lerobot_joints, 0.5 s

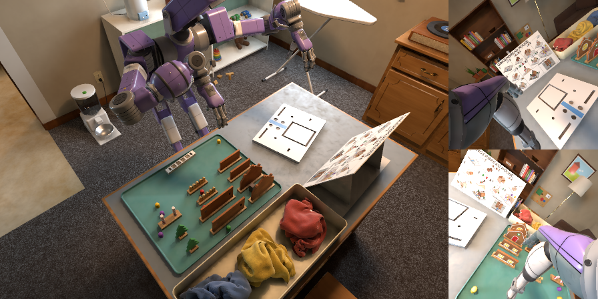R joints 116 40 -69 131 -116 104 -98, 446 -79 1057, 0 0 -100, 100 1 0, 96, tips 15 -9 124, 21 103 125, 4 104 125, -12 103 122. L joints 60 79 3 118 79 -94 26, 439 382 1112, 0 0 -100, -100 0 0, 96, tips 15 12 123, 21 -106 124, 4 -106 125, -13 -107 122. Torso joints 406. Base. Camera 1129 -558 1816, -52 39 -76, 61 79 -1
{"right_j1.pos": 116.3, "right_j2.pos": 39.8, "right_j3.pos": -69.4, "right_j4.pos": 131.3, "right_j5.pos": -116.0, "right_j6.pos": 103.9, "right_j7.pos": -97.6, "right_grip.pos": 100, "right_thumb_x.pos": 14.9, "right_thumb_y.pos": -9.1, "right_thumb_z.pos": 123.8, "right_index_x.pos": 21.1, "right_index_y.pos": 102.5, "right_index_z.pos": 125.3, "right_middle_x.pos": 4.0, "right_middle_y.pos": 103.7, "right_middle_z.pos": 125.3, "right_ring_x.pos": -12.5, "right_ring_y.pos": 102.9, "right_ring_z.pos": 121.7, "left_j1.pos": 60.2, "left_j2.pos": 78.9, "left_j3.pos": 3.4, "left_j4.pos": 117.6, "left_j5.pos": 79.4, "left_j6.pos": -93.5, "left_j7.pos": 26.4, "left_grip.pos": 100, "left_thumb_x.pos": 15.0, "left_thumb_y.pos": 12.0, "left_thumb_z.pos": 123.1, "left_index_x.pos": 21.1, "left_index_y.pos": -105.7, "left_index_z.pos": 124.2, "left_middle_x.pos": 4.0, "left_middle_y.pos": -106.2, "left_middle_z.pos": 125.3, "left_ring_x.pos": -12.6, "left_ring_y.pos": -106.9, "left_ring_z.pos": 121.5, "t1.pos": 405.7, "forward.pos": 0.0, "left.pos": 0.0, "turn_left.pos": 0.0}

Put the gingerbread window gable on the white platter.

{"right_j1.pos": 114.2, "right_j2.pos": 36.5, "right_j3.pos": -74.1, "right_j4.pos": 111.2, "right_j5.pos": -123.4, "right_j6.pos": 91.0, "right_j7.pos": -112.0, "right_grip.pos": 73, "right_thumb_x.pos": 15.2, "right_thumb_y.pos": 6.9, "right_thumb_z.pos": 124.5, "right_index_x.pos": 21.0, "right_index_y.pos": 90.5, "right_index_z.pos": 125.5, "right_middle_x.pos": 4.0, "right_middle_y.pos": 87.6, "right_middle_z.pos": 125.2, "right_ring_x.pos": -12.5, "right_ring_y.pos": 92.2, "right_ring_z.pos": 121.7, "left_j1.pos": 60.2, "left_j2.pos": 78.9, "left_j3.pos": 3.4, "left_j4.pos": 117.6, "left_j5.pos": 79.4, "left_j6.pos": -93.5, "left_j7.pos": 26.4, "left_grip.pos": 100, "left_thumb_x.pos": 15.0, "left_thumb_y.pos": 12.0, "left_thumb_z.pos": 123.1, "left_index_x.pos": 21.1, "left_index_y.pos": -105.7, "left_index_z.pos": 124.2, "left_middle_x.pos": 4.0, "left_middle_y.pos": -106.2, "left_middle_z.pos": 125.3, "left_ring_x.pos": -12.6, "left_ring_y.pos": -106.9, "left_ring_z.pos": 121.5, "t1.pos": 405.4, "forward.pos": -0.1, "left.pos": -0.2, "turn_left.pos": 0.0}
